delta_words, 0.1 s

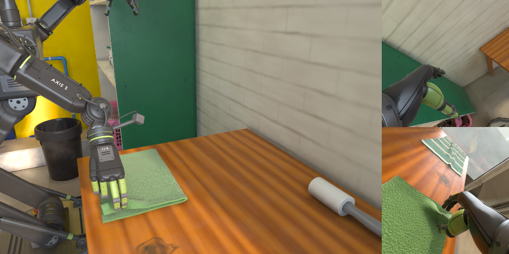R -191 435 644, -1 100 0, 38 1 -93, 42, tips 15 19 124, 23 75 126, 6 75 125, -10 40 65, -21 39 59. L -280 7 1319, 0 100 0, -93 0 -37, 96, tips 15 12 123, 21 -106 124, 4 -106 125, -13 -107 122, -28 -104 102. Camera 469, -1 36 93, 100 2 0

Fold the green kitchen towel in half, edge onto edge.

R down 7 tipaway 0 open 2t500499500i500500500m500501500r500500501l500500501 L right 0
